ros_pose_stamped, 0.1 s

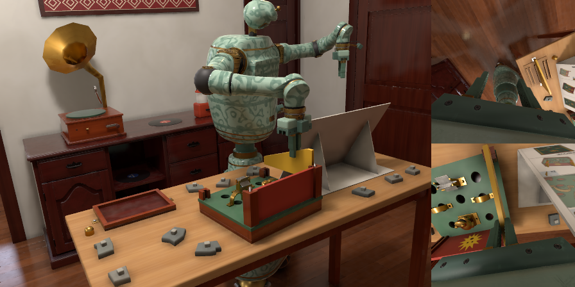R 443 -492 173, 0 0 -100, 38 93 0, 9. L 390 322 323, 0 0 -100, 37 -93 0, 62. Base. Camera 835 -1567 555, -52 81 -29, 85 52 -6
right_pose: {position: {x: 0.4429, y: -0.4916, z: 0.1725}, orientation: {x: 0.191, y: 0.982, z: 0.001, w: 0.002}}
right_gripper: {position: 0.0090}
left_pose: {position: {x: 0.3903, y: 0.3217, z: 0.3229}, orientation: {x: -0.982, y: -0.191, z: 0.001, w: 0.000}}
left_gripper: {position: 0.0621}
base: {forward: 0.0000, left: 0.0000, turn_left: 0.000}

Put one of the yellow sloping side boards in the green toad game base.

right_pose: {position: {x: 0.4428, y: -0.4919, z: 0.1585}, orientation: {x: 0.191, y: 0.982, z: 0.001, w: 0.003}}
right_gripper: {position: 0.0000}
left_pose: {position: {x: 0.3903, y: 0.3220, z: 0.3228}, orientation: {x: -0.982, y: -0.191, z: 0.001, w: 0.000}}
base: {forward: 0.0000, left: 0.0001, turn_left: 0.000}
